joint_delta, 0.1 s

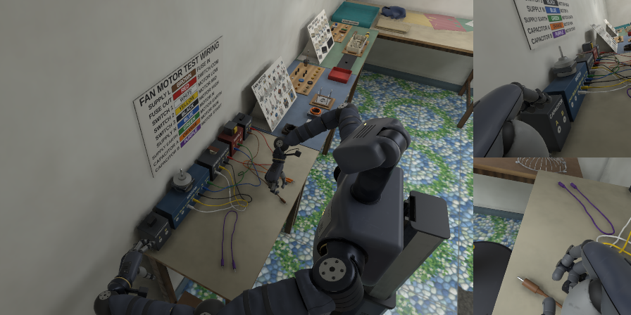R joints 51 80 -87 101 -52 55 114, 318 -320 40, -40 16 -90, 37 93 0, 13, tips 17 27 106, 18 67 108, 6 43 74, -10 40 66, -22 39 59. L joints 64 31 -56 28 132 -85 -75, 639 239 152, -16 -58 -80, -44 76 -47, 96, tips 15 12 123, 21 -106 124, 4 -106 125, -13 -107 122, -28 -104 102. Torso joints 733. Camera 188 613 1166, 25 -67 -70, -93 -36 1

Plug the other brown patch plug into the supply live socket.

R473523491533514417528501t500500500i500500500m500500499r500500500l500500499 L500500500499500500500500
